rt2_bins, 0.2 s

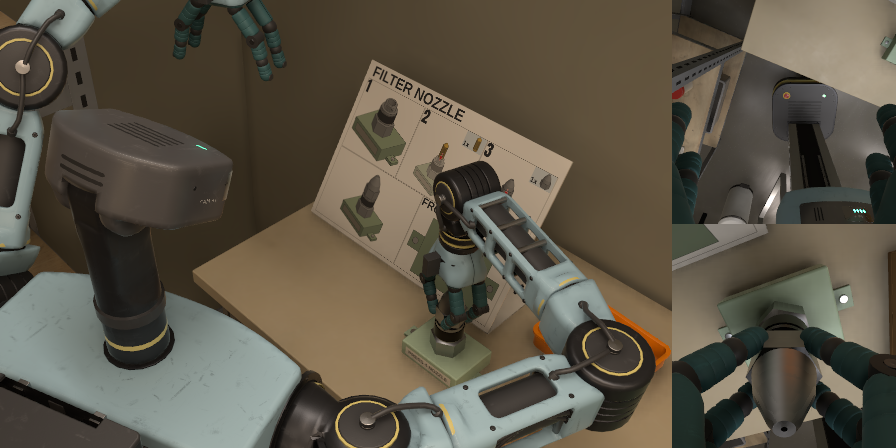R 483 -198 105, 0 0 -100, -65 -76 0, 19, tips 20 -17 130, 19 18 131, -19 17 130, -19 -17 131. L 474 142 449, 0 0 -100, 0 -100 0, 112, tips 19 66 131, 19 -66 131, -19 -66 131, -19 66 131. Base. Camera -373 -413 992, 70 33 -64, 43 -90 0

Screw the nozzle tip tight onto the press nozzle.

0 127 128 128 128 128 41 246 128 128 128 128 128 128 128 128 128 128 128 128 128 128 128 128 128 128 0 128 128 128 128 128 128 128 128 128 128 128 128 128 128 128
